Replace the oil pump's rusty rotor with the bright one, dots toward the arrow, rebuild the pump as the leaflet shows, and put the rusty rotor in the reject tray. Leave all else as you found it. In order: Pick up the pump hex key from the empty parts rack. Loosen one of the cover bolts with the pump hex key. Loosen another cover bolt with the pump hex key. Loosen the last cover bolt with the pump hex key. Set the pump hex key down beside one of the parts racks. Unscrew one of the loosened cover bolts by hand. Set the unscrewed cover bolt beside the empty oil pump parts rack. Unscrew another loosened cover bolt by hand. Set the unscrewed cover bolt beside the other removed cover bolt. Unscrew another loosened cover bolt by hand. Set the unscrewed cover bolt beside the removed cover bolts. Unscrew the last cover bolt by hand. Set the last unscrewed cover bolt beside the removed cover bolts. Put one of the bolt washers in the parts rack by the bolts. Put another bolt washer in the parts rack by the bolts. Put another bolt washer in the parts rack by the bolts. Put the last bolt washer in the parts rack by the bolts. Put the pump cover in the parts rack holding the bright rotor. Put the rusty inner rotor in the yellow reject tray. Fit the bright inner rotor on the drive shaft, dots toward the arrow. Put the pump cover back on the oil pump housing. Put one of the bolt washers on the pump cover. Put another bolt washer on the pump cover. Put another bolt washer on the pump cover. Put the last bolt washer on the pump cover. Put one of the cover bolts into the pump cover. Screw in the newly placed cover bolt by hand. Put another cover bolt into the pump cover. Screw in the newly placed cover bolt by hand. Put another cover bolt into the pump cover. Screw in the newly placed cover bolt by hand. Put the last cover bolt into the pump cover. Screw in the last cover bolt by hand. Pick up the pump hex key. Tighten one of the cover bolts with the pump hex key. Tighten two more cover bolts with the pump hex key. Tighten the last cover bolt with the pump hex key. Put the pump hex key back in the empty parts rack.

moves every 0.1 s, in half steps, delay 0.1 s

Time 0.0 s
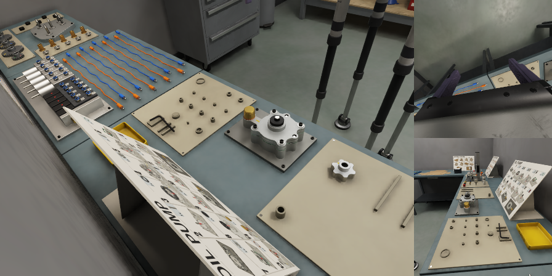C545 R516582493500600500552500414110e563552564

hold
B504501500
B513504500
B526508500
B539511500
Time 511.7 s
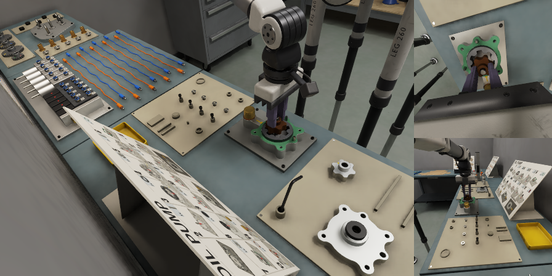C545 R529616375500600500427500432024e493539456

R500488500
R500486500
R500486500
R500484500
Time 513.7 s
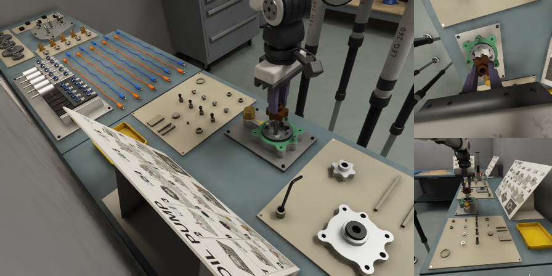C545 R529605375500600500427500432024e495534458

R445496518500482498500
R429496523500478498500
R419500527500474500500
R417502529500472502500
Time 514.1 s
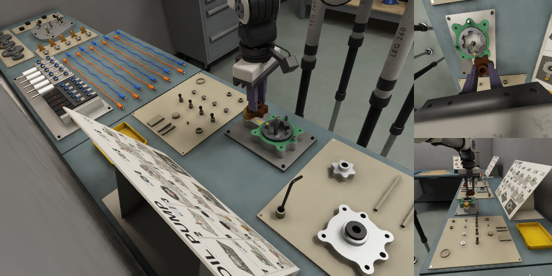C545 R515604379501600500438501422024e495538466

R415502527500472502500
R413502525502472500500
R413504523502472500500
R413506525500472502500
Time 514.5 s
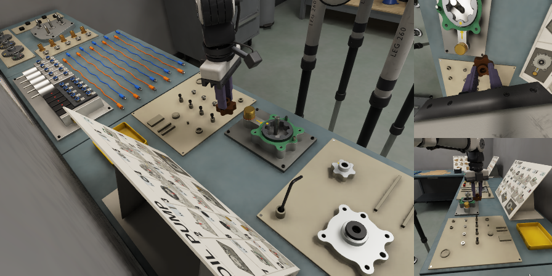C545 R497605385501600501456501410024e495542474

R415504525500472502500
R415502523500472500500
R415500523500470500500
R413500523500470500500
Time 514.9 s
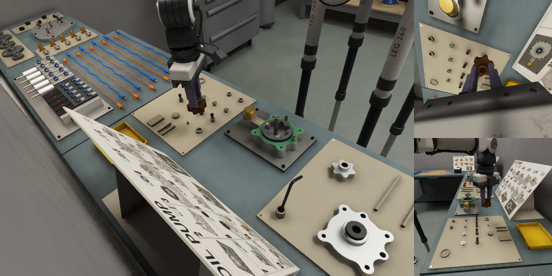C545 R478606390501600501476501403024e496546478

R415500523500472502500
R417502521500472502500
R416502511500472502500
R418504497500472500500
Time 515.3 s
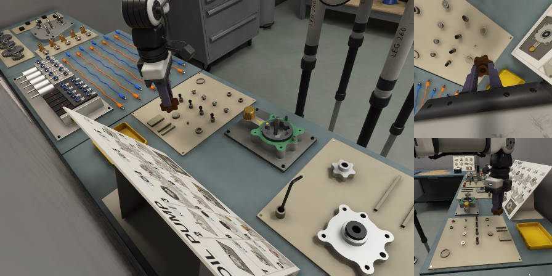C545 R459607395500600501498501400024e495549478

R419506479500472500500
R419510465500472502500
R417510463500472502500
R417510465500474502500
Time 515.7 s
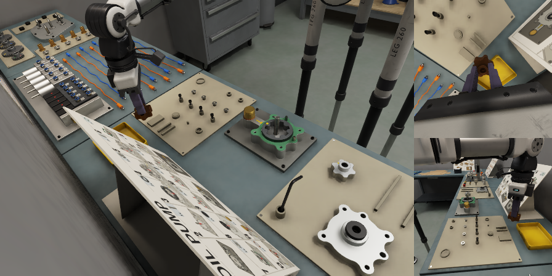C545 R441609390500600501519501402024e492552467

R427518467500476502500
R439528470500480502500
R461542481500486502500
R484552491
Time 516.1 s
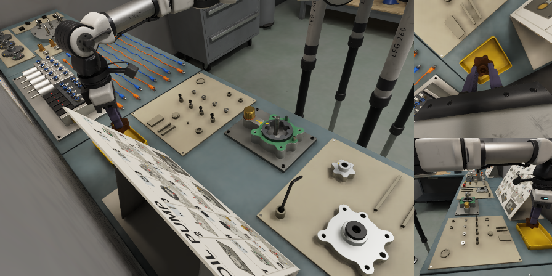C545 R426614384500600501535501406024e490556449

R496548496
R500536498
R502518498
hold
